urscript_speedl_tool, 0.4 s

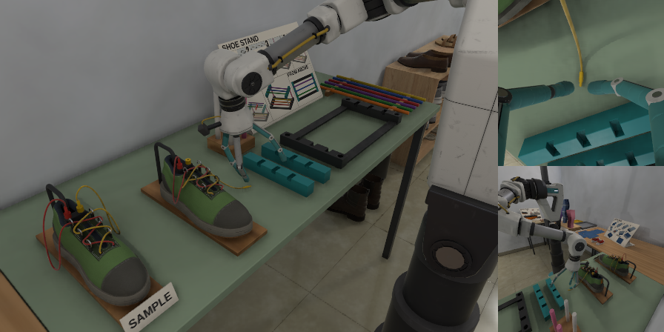R -2 574 851, 16 98 9, 10 -10 99, 79, tips 0 -16 200, 13 8 200, -93 53 196. Camera 1419, 0 54 84, 100 -1 0

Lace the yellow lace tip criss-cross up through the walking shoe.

speedl(in_tool([0.000, 0.000, 0.000, 0.00, -0.01, 0.01]), a=5)
rq_move(135)
set_thumb([0.000, 0.000, 0.000])
set_index([0.000, 0.000, 0.000])
set_middle([-0.016, 0.009, -0.007])
